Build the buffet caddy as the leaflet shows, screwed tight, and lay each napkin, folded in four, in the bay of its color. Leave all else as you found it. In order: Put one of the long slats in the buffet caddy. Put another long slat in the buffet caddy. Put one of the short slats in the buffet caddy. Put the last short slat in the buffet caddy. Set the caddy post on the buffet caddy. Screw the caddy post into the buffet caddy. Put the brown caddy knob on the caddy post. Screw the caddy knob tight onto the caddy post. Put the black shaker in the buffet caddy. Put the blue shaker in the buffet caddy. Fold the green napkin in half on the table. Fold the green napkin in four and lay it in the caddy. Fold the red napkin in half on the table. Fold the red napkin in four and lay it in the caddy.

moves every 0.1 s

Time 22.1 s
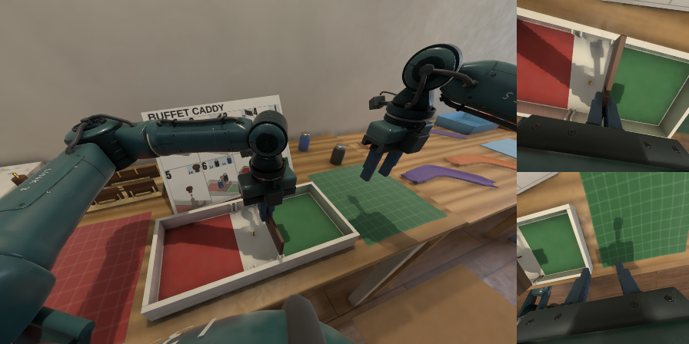C538 R566564327499600500595501531045e613527271 L503586315501600500595499531005e428539320

L501506500
L500508500
L500510500
L500509500
L500506500
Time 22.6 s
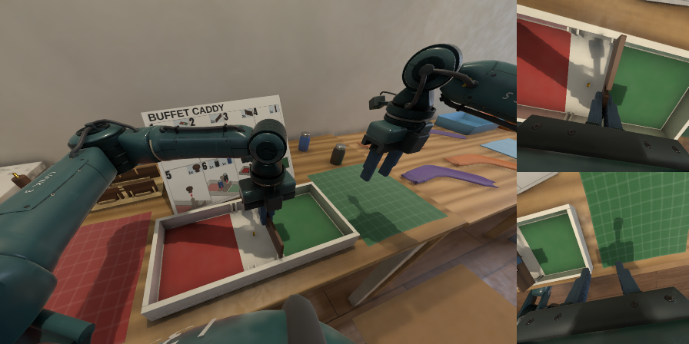C538 R566564327500600500595500531045e613527271 L503590315501600500595499531005e428541320

hold
L500503499
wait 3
L500501499502500501500
L500499499
L500498499503500501500
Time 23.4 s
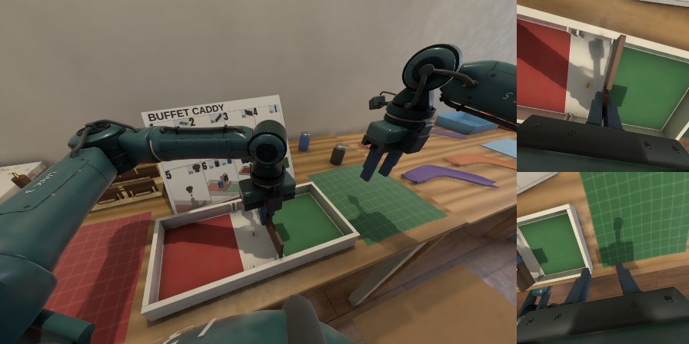C538 R566564327499600500595501531045e613527271 L503590315501600501595499531005e428541320

L500497499503500501500
L500496500503500501500
L500497500502500501500
L500498500501500501500
L500499500
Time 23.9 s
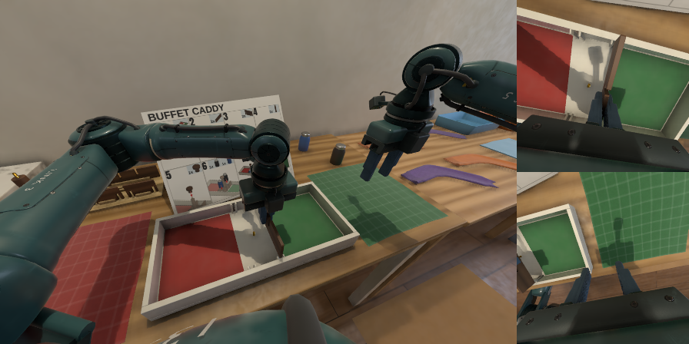C538 R566564327499600500595501531045e613527271 L503589315499600505595499531005e429540321

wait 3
L500500501
hold
L500500501
L500501501
L500502501
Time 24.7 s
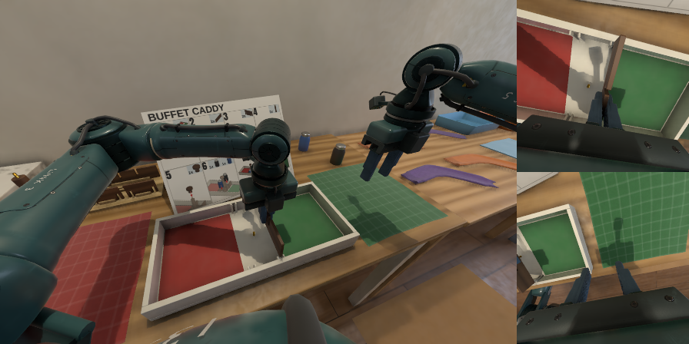C538 R566564327499600500595501531045e612527271 L503588316499600505595500531005e429540321

L500504500
L500505500
L500506500
L500506500
hold
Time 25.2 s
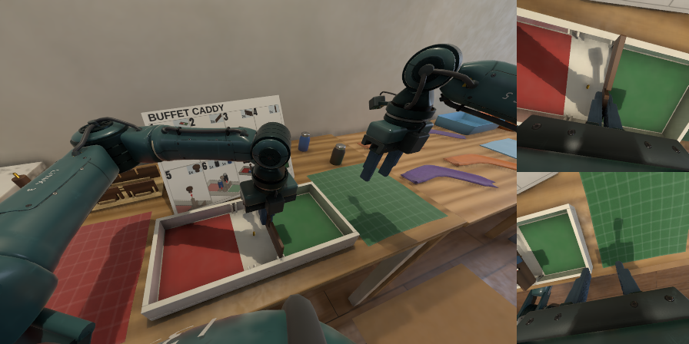C538 R566564328499600500595500531045e613527271 L503590316498600506595500531005e430540321

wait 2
L499502501
L500501501
L500500500e499497500
L500498499
hold
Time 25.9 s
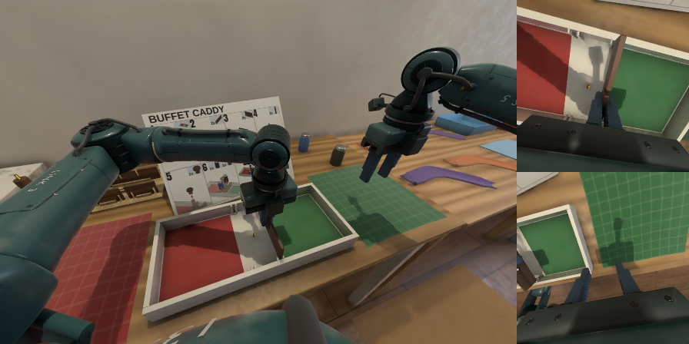C538 R566565328499600500595500531045e613527271 L503591315499600505595500531005e429541321

L500500498
L501500498
L501500498
L501501498
L501503498499500499500
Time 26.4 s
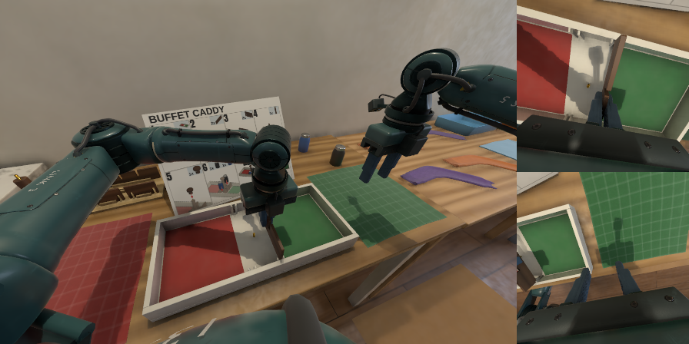C538 R566565327499600500595501531045e613527270 L503591315499600505595500531005e430541321

L501504498498500499500
L500504498497500499500
L500503498
L500503498498501499500
L501503498498501500500
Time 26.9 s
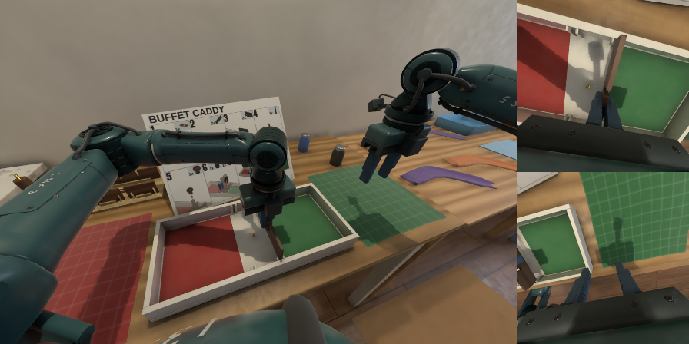C538 R566565327499600500595501531045e613527270 L503593315500600502595499531005e428542320

L501503498498500500500
hold
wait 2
L501501499
L501502499
L500504499
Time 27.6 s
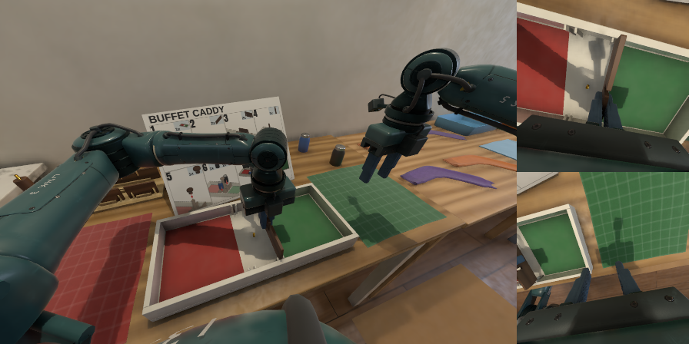C538 R566565327499600500595501531045e613527271 L503594315500600500595500531005e428543321

L500505499
L500506499
L500506499
L500507499
L500508499
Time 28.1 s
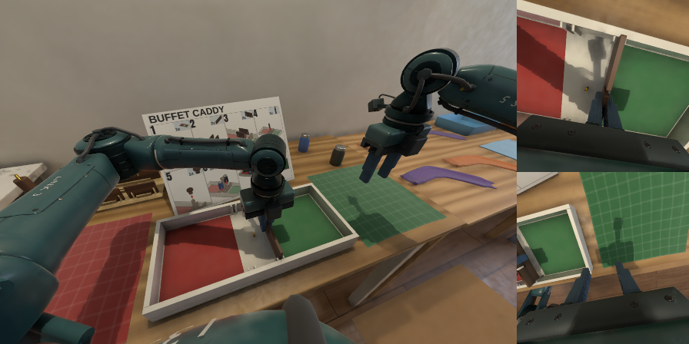C538 R566565327499600500595501531045e613527271 L503597315500600500595500531005e428545320

L500508499
L501508499
L501506499
L501504499
hold
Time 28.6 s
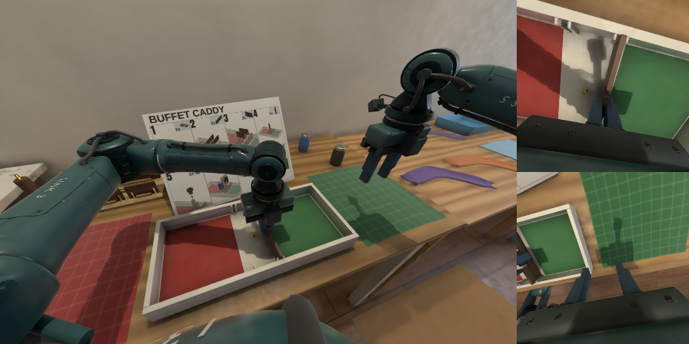C538 R566565327499600500595500531045e613527271 L503599315500600501595500531005e428546320

L500502499
hold
hold
L500503499
hold
L500505499
L500507499
L500508499
L500509499
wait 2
L500507499499500500509
L500504499
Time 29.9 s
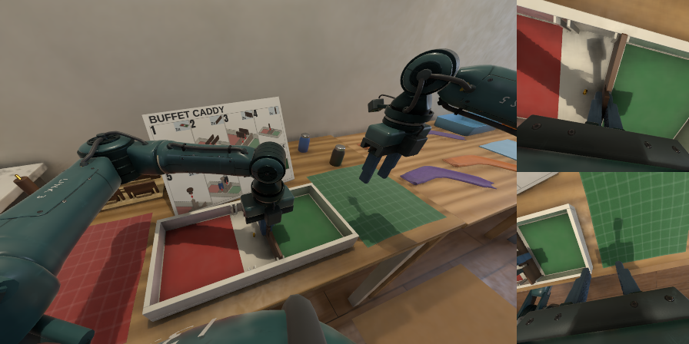C538 R566565328499600500595500531045e613527271 L503600315500600501595499531006e428547321

L500500500499500500509
L500496500
hold
L500498500
hold
hold
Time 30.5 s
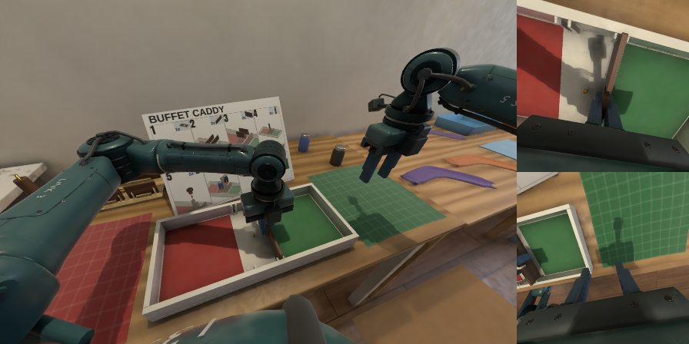C538 R566565327499600500595501531045e613527271 L503599315500600500595500531006e428546320

L500499500
hold
L500498500
L500497501
L500496501
